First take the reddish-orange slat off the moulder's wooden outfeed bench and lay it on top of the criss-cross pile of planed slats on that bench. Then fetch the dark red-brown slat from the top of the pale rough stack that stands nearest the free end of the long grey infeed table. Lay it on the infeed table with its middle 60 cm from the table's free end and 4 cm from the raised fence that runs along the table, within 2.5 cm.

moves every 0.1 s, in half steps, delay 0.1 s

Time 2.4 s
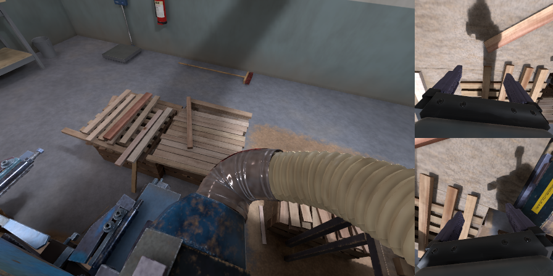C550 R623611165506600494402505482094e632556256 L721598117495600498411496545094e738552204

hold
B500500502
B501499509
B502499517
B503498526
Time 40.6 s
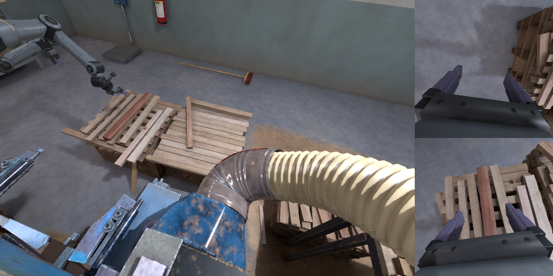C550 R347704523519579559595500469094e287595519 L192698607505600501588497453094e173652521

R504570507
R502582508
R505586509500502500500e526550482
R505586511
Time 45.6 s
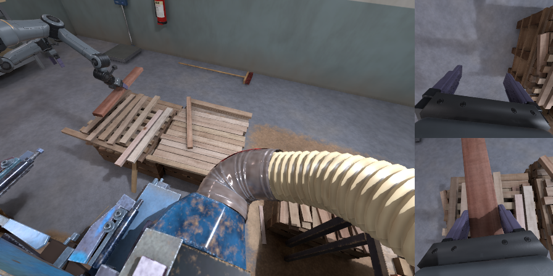C550 R352684523511579560599499483064e296586519 L192698607505600501588496453094e173652521

R508394493502490501500e562370485
R508394493502490501500e554366473
R506396494502490501500e543364462
R508394493502490499500e533362450
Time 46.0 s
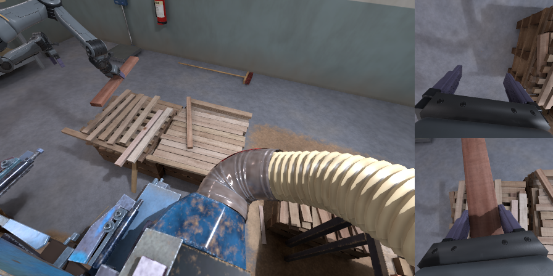C550 R354662522505579561600500491064e307558514 L192698607505600501588496453094e173652521

R508396493502492499500e522366441
R507404496502492501500e516382437
R507418496502492501500e510404438
R505442496e503438455
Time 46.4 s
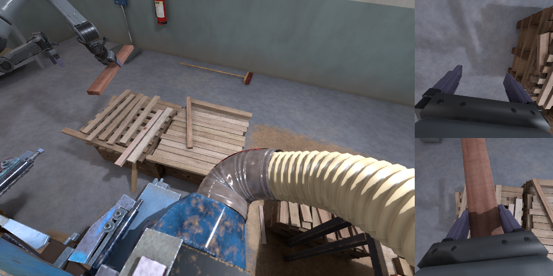C550 R355641520500579561600500499064e310532501 L192698607505600501588496453094e173652521

R503462497502498499500
R502480499
hold
hold
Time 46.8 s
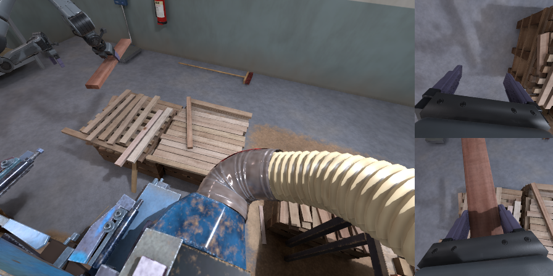C550 R356635519500579561600500500064e310528499 L192698607505600501588497453094e173652521

hold
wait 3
R502496501
hold
hold
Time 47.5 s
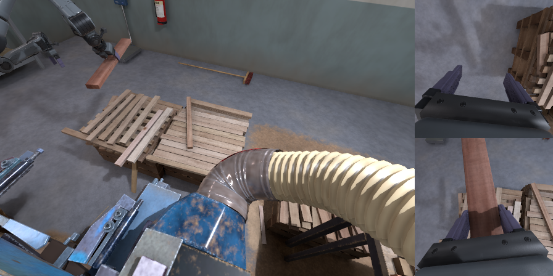C550 R356635520500579561600500500064e310528499 L192698607505600501588497453094e173652521

hold
B500500499
B499501495
B498502489
B496502483
B495503478
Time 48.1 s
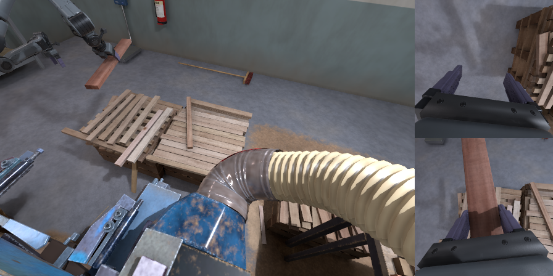C550 R357635516501579561600500498064e310528495 L195698607505600501587497451094e174652522

B493504472
B492505467
B491506462
B490507457
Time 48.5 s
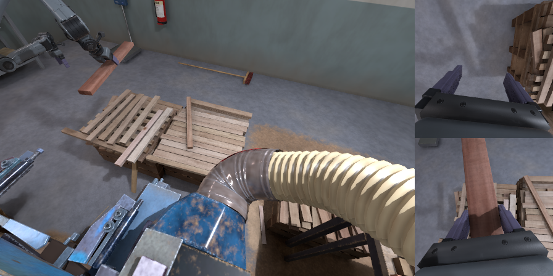C550 R359635501507579561599500489064e311528484 L207698606505600501582497443094e178652523

B489508452
B489509447
B488509443
R500498500 B486510439
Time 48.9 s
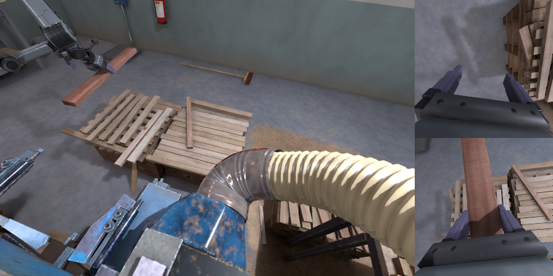C550 R360635476516579559597500474064e310528466 L226698603505600500573497431094e185652526

B485510435
B485511431
B484512429
B483512426
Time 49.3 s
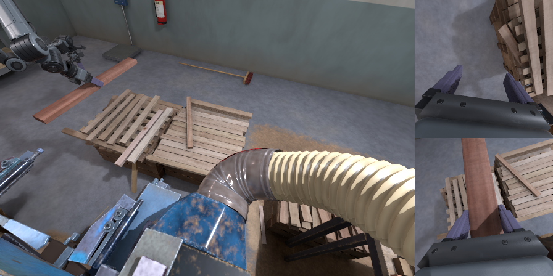C550 R356635443528579555589500455064e304529442 L250698594505600499557497418094e195652527

B483513423
B483513420
B482513419
B482514418
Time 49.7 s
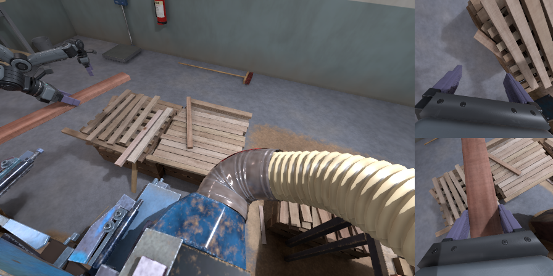C550 R342635406540579547576500435064e292529417 L276698578504600498536497407094e206652526

B482514416
B482514415
B481514415
B481514415
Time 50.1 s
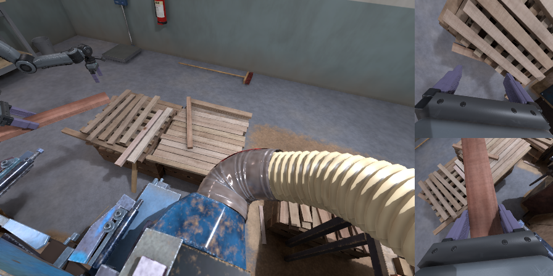C550 R318635371551579535557500418064e272529394 L298698555504600497511497401094e217652522

B481514416
B482514417
B482514418
B482513419
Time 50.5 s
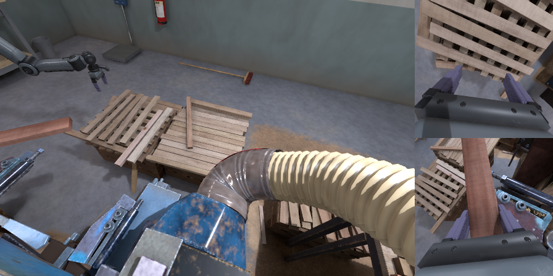C550 R286635343558579521534500406064e247529378 L313698526503600496485497401094e227652515

B483513422
B483513424
B484512426
B485511429
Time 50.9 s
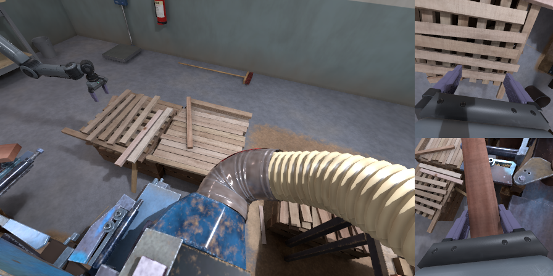C550 R250635326561579507510500401064e222529369 L321698497502600496462497408094e234652507

B485511433
B485510436
B486510440
B488509445
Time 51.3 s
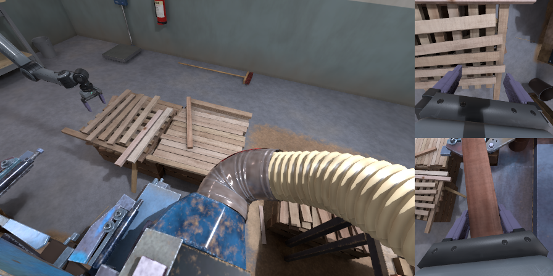C550 R217635318561579494490500401064e199529366 L321698471501600495444497417094e238652499

B489508449
B490507453
B491506458
B492506464
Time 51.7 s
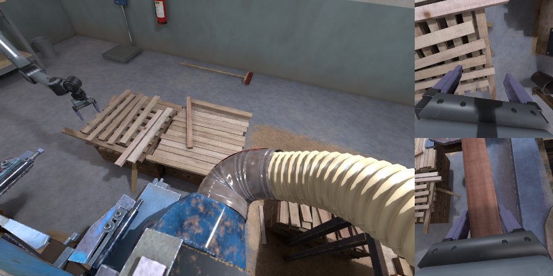C550 R193635316560579485475500403064e182529366 L318698452500600495432497427094e240652492

B492505469
B494504474
B495503480
B497502485
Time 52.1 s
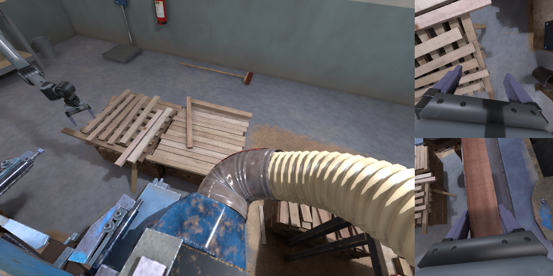C550 R177635317558579479466500406064e173529368 L315698441500600495426497433094e241652489

B498501491
hold
hold
hold
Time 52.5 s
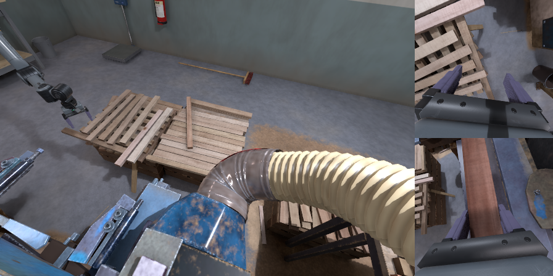C550 R174635318557579478464500407064e171529368 L314698439500600495424497435094e241652488

hold
hold
R498508494
R498522486
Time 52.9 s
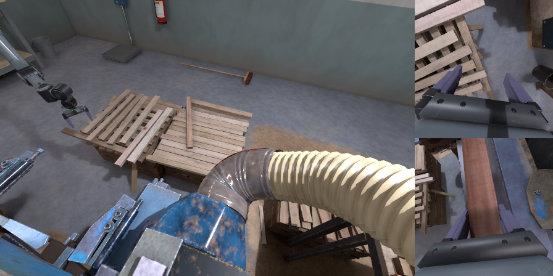C550 R174636317557579478464500407064e171529368 L314698439500600495424497435094e241652488

R494540475500498500500
R492554467
R491560465500498500500
R494560468
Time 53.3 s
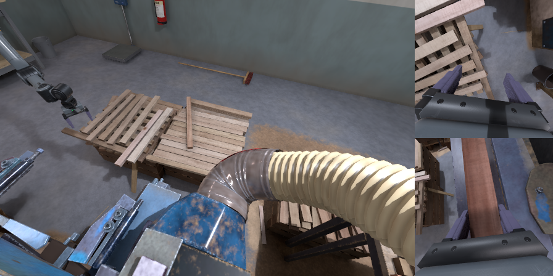C550 R173647311558579479466500406064e169539358 L314698439500600495424497435094e241652488

R495552478
R496540489
R499532496
R499528498
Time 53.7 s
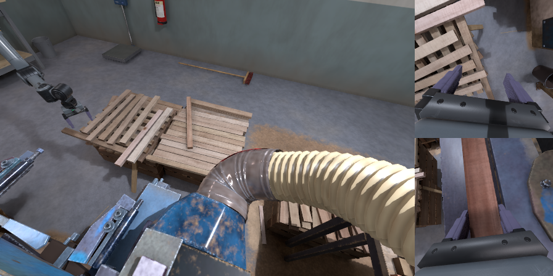C550 R172658308558579479466500406064e168547353 L314698439500600495424497435094e241652488

R498518499
R499510498
hold
R500502500500500500500
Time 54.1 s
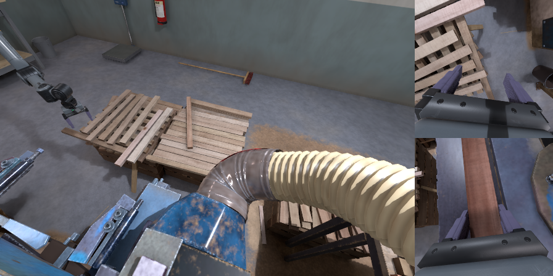C550 R172661307558579479466500406064e168549352 L314698438500600495424497435094e241652488

hold
hold
R500506500500500500514
R500506500500500500507
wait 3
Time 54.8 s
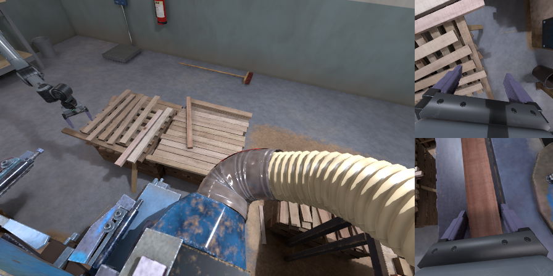C550 R172661308558579479466500406077e168550352 L314698439500600495424497435094e241652488

hold
hold
hold
R501496502
R501488502e494486502
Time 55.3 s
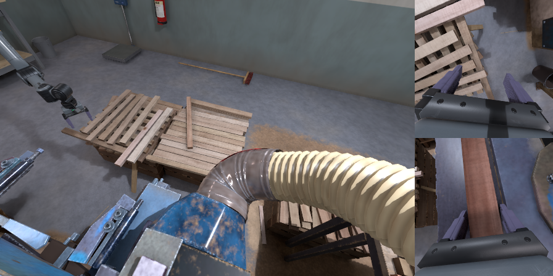C550 R172661308558579479466500406071e168550352 L314698438500600495424497435094e241652488

R500474500
R500458500
R500440506
R500424513
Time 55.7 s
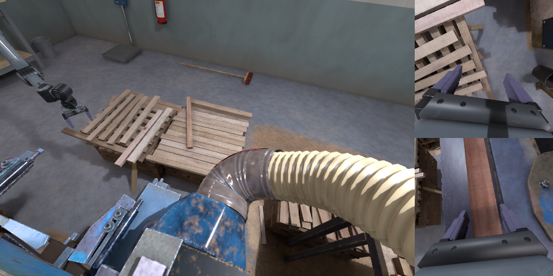C550 R172652308558579479466500406071e168542355 L314698438500600495424496435094e241652488

R499420517
R498424520e496438541
R497436518e479436536
R498456513e477450526
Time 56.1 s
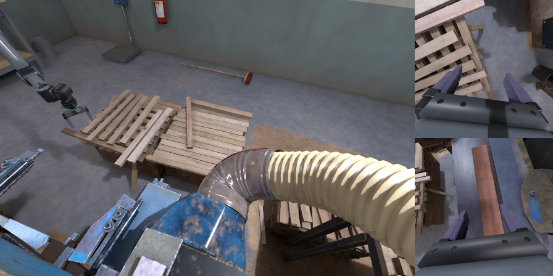C550 R172636312558579479466500406071e166529364 L314698439500600495424496435094e241652488

R500476508
hold
R500498500
hold
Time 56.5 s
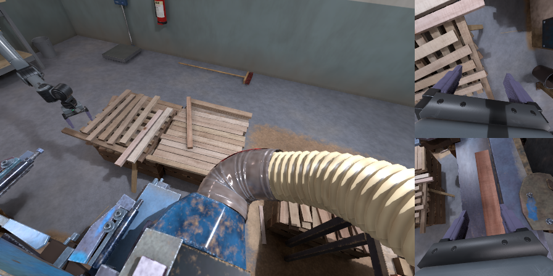C550 R172633313558579479466500406071e165525366 L314698439500600495424497435094e241652488

hold
hold
hold
hold
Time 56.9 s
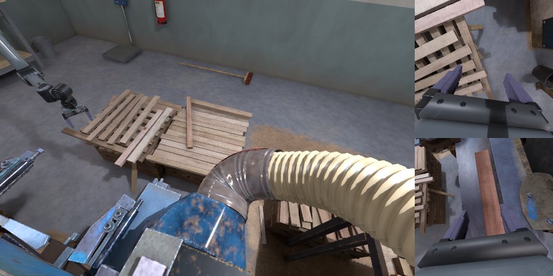C550 R172633313558579479466500406071e165525366 L314698439500600495424497435094e241652488

hold
hold
hold
hold
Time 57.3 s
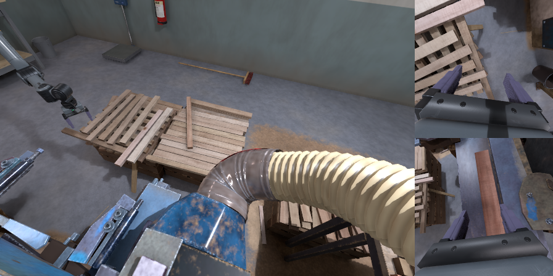C550 R172633313558579479466500406071e165526366 L314698439500600495424497435094e241652488

done
